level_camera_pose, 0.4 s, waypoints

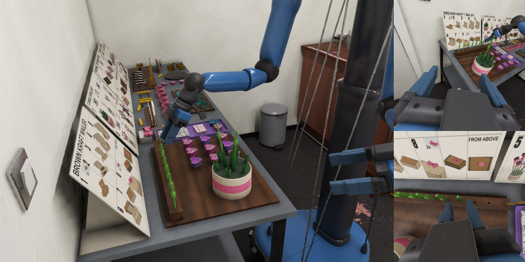R -144 530 929, -51 82 -27, -46 0 89, 32. L 276 404 518, -88 35 33, 35 0 94, 94. Base. Camera 660, -3 48 88, 100 6 0
R464633482449582473454500589032 L569601379412535533535500594094 B500500500

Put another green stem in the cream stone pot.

R459641479449582473454500589032
